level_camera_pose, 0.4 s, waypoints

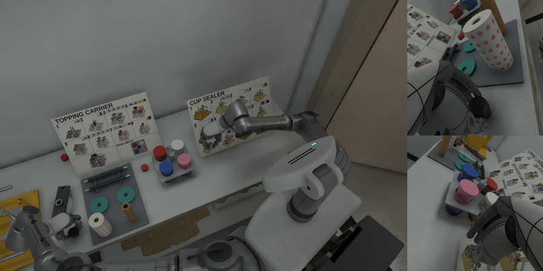R 25 1090 734, 0 100 0, -100 0 -9, 11, tips 16 37 134, 26 64 135, 7 64 135, -11 44 71. L -543 1167 363, 0 100 0, -57 0 -82, 35, tips 14 -24 134, 25 -75 135, 6 -75 135, -11 -47 60. Base. Camera 1203, -1 81 59, 100 1 0
R506773433500600500400500491011t500500500i500500500m500500500r500500500 L364792341500600500443500418035t500500500i500500500m500500500r500500500 B500500500

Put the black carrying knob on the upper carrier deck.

Rt500499500 L365783341500600500443500418020t499488497i499505499m501506499 B500500501
